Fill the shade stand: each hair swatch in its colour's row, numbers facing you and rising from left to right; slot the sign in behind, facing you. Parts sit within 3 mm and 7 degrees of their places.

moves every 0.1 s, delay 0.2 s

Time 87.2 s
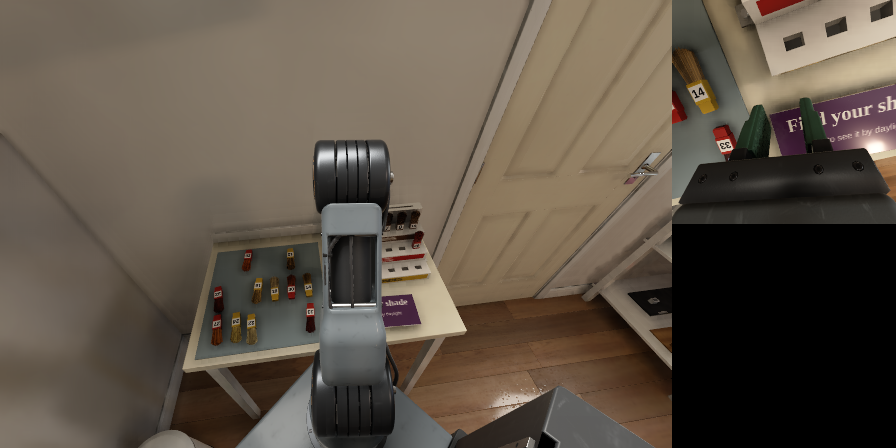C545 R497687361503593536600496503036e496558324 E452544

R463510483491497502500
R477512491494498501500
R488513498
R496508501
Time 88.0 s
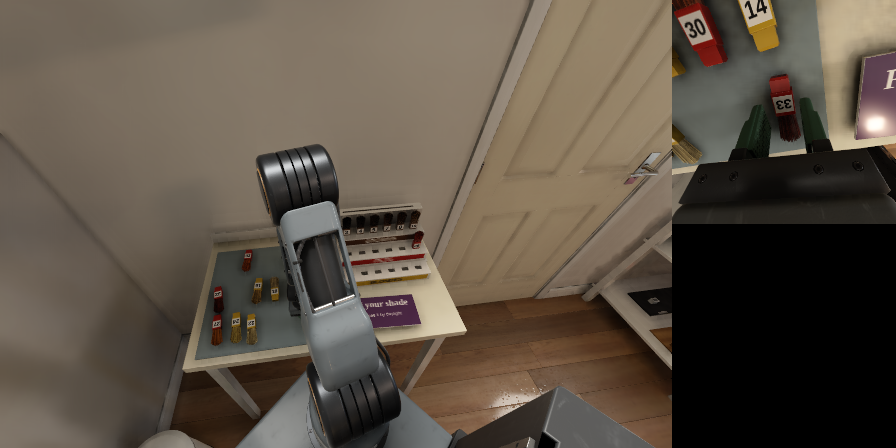C545 R477694350498598520600500508036e484562327 E452544

R500500501
hold
R499500501
hold
R500500500
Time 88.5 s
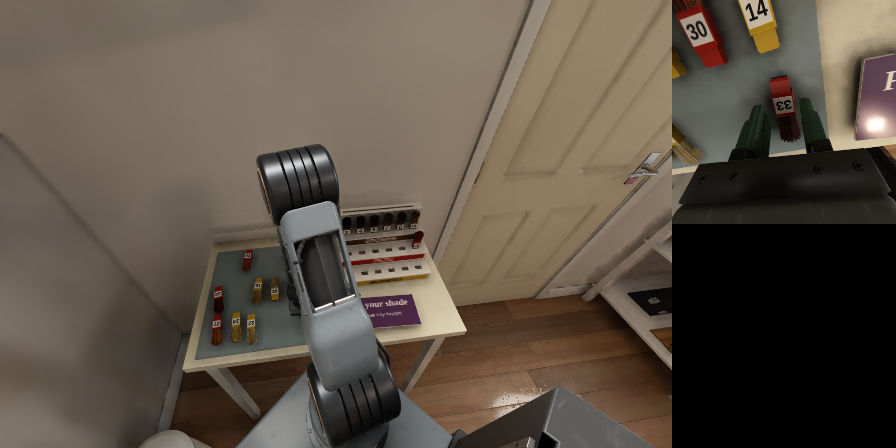C545 R477694350498598521600500508036e484562327 E452544

hold
R500503500
R500508501
R500511501499500500500
R500509500
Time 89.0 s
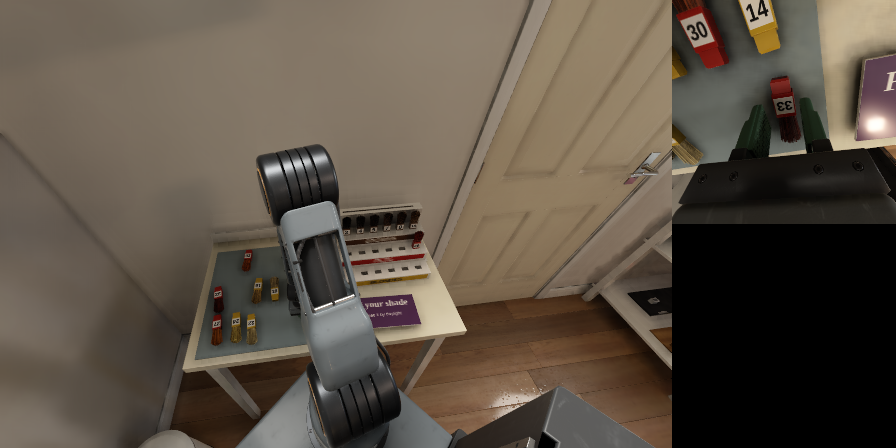C545 R477695350498598521600500508036e483563328 E452544

R500506500500500500478
R500503500
hold
R500500500
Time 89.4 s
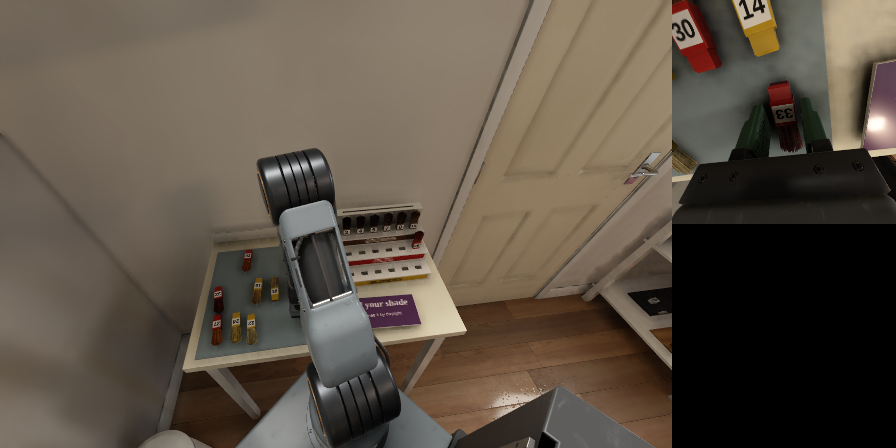C545 R477699351498598520600500508036e482566331 E452544

hold
hold
hold
hold
